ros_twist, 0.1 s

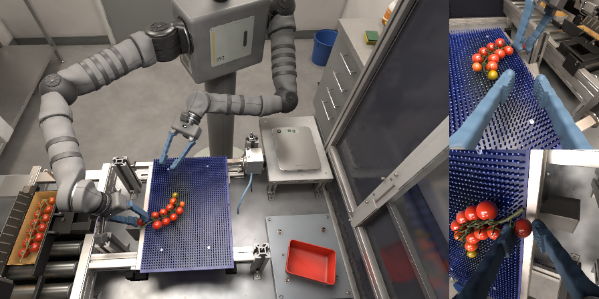R 472 -543 180, 8 39 -92, -18 -90 -39, 24. L 356 -386 239, 53 -76 -36, -82 -57 0, 28. Camera 890 -452 1033, -51 27 -82, 47 88 0

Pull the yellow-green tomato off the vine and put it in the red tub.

right_twist: {linear: {x: 0.012, y: 0.029, z: 0.009}, angular: {x: -0.38, y: 0.15, z: -0.01}}
right_gripper: {position: 0.020}
left_twist: {linear: {x: 0.000, y: 0.000, z: 0.000}, angular: {x: 0.00, y: 0.00, z: 0.00}}
left_gripper: {position: 0.028}
